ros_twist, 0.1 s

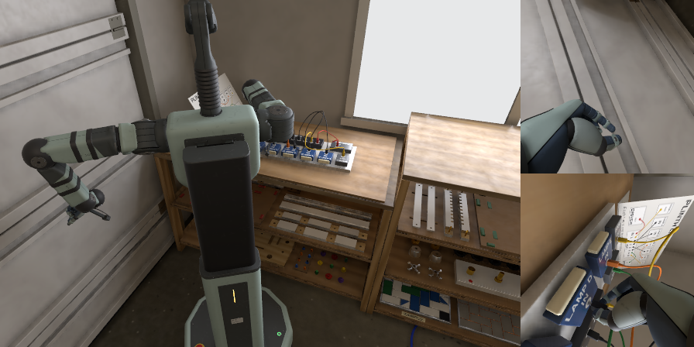R 614 -305 84, 42 -61 -67, 83 55 2, 2, tips 13 29 104, 13 48 106, 5 38 53, -8 36 47. L 167 595 96, -24 71 -66, -96 -26 8, 1, tips 13 -29 105, 13 -49 106, 5 -36 62, -8 -33 55. Base. Camera -914 3 996, 80 -12 -58, -17 -99 -3

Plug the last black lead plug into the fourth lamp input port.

right_twist: {linear: {x: 0.000, y: 0.000, z: 0.000}, angular: {x: 0.00, y: 0.00, z: 0.00}}
right_gripper: {position: 0.000}
right_thumb: {thumb_x: 0.005, thumb_y: 0.025, thumb_z: -0.015}
right_index: {index_x: 0.005, index_y: -0.025, index_z: -0.015}
right_middle: {middle_x: 0.000, middle_y: 0.000, middle_z: 0.000}
right_ring: {ring_x: 0.000, ring_y: 0.000, ring_z: 0.000}
left_twist: {linear: {x: 0.000, y: 0.000, z: 0.000}, angular: {x: 0.00, y: 0.00, z: 0.00}}
left_gripper: {position: 0.001}
left_thumb: {thumb_x: 0.000, thumb_y: 0.000, thumb_z: 0.000}
left_index: {index_x: 0.000, index_y: 0.000, index_z: 0.000}
left_middle: {middle_x: 0.000, middle_y: 0.000, middle_z: 0.000}
left_ring: {ring_x: 0.000, ring_y: 0.000, ring_z: 0.000}
cmd_vel: {linear: {x: 0.000, y: 0.000}, angular: {z: 0.00}}
